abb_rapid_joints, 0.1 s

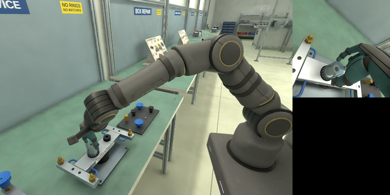R joints -1 39 23 79 123 -57 -91, 604 80 927, 0 0 -100, 75 -66 0, 25, tips 6 13 105, 21 63 106, 6 38 58. Torso joints 510. Base. Camera 374 424 1301, 12 -87 -48, -99 -13 0
MoveAbsJ [-1.2,38.6,23.1,79.4,122.6,-57.1,-91.4], vmax, fine, tool0;
g_MoveTo 25.0;
Set_thumb [5.7,12.9,105.1];
Set_index [21.0,63.2,105.6];
Set_middle [5.7,37.9,58.2];
Set_torso [510.0];
Set_base [0.0,0.0,0.0];

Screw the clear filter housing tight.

g_MoveTo 13.7;
Set_thumb [-4.3,21.9,104.1];
Set_index [29.0,55.1,104.6];
Set_middle [5.7,37.9,57.9];
Set_base [0.0,0.2,0.0];
